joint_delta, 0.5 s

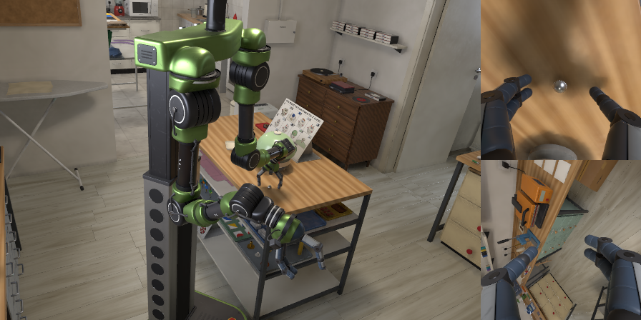R joints 27 -10 140 26 -55 154, 503 -364 384, 61 -12 -78, -79 0 -62, 72, tips 0 -45 145, 12 44 147, -12 44 147. L joints 73 -1 86 -32 -103 -62, 134 562 30, 6 2 -100, -97 -24 -6, 89, tips 0 54 146, 12 -52 147, -12 -52 147. Torso joints 777. Base. Camera 578 -1159 1093, -30 83 -47, 92 38 9

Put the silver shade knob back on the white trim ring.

R500500500500500500501t500500500i500500500m500500500 L501501481503519511457t500477500i500523500m500523500 B500500500
